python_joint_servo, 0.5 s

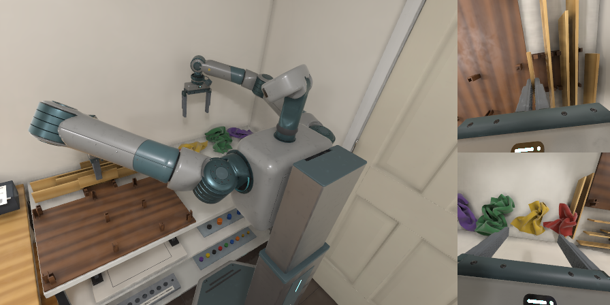R joints 99 16 -86 68 -85 99 -127, 718 -80 251, 0 0 -100, 0 100 0, 128. L joints -60 130 34 91 111 -59 -65, 623 459 86, 1 0 -100, 100 0 1, 7. Torso joints 682. Base. Camera -352 576 855, 63 -55 -56, -59 -80 12
right.servo_j([1.727, 0.278, -1.498, 1.184, -1.476, 1.733, -2.222])
right.gripper.move(0.128)
left.servo_j([-1.046, 2.269, 0.590, 1.580, 1.942, -1.025, -1.130])
left.gripper.move(0.007)
torso.move(0.682)
base.move(0.000, 0.000, 0.000)

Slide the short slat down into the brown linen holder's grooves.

right.servo_j([1.727, 0.278, -1.498, 1.183, -1.476, 1.733, -2.222])
left.servo_j([-0.865, 2.160, 0.492, 1.894, 1.811, -1.029, -0.929])
left.gripper.move(0.000)
